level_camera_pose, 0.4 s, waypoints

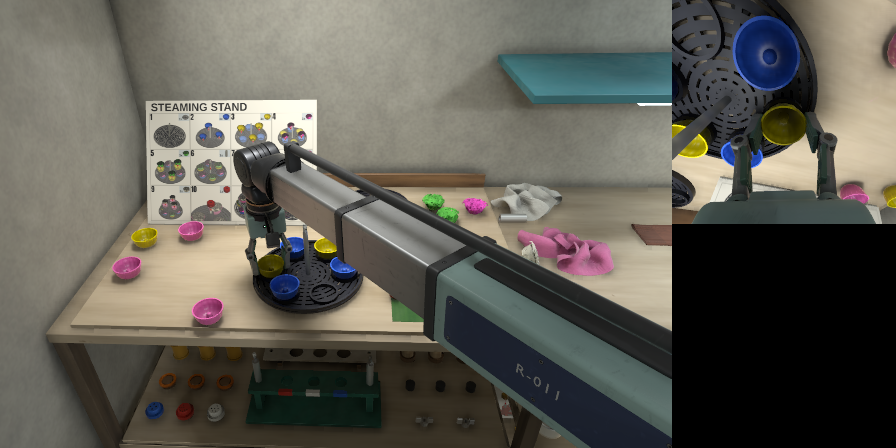R -151 610 790, 0 100 0, -95 0 -32, 52. Base. Camera 1456, -1 55 84, 100 3 0
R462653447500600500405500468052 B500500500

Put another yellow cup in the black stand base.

R462653447500600500405500469068
